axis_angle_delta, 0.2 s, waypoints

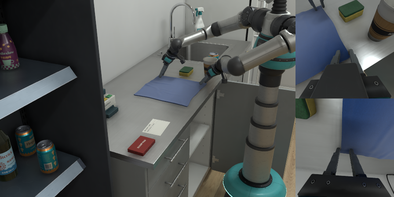R 407 -512 927, 32 -29 -90, 67 74 0, 30. L 214 -311 927, 23 -63 -74, -94 -34 0, 30. Camera 1010 1239 1677, -25 -86 -44, -96 29 -3

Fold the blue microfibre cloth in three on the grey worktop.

right position: 0.2 0.3 -0.5; rotation: -0.10 0.73 0.68 1.2; gripper: 1.6
left position: 0.4 0.2 -0.4; rotation: 0.53 0.77 -0.36 0.9; gripper: 1.6
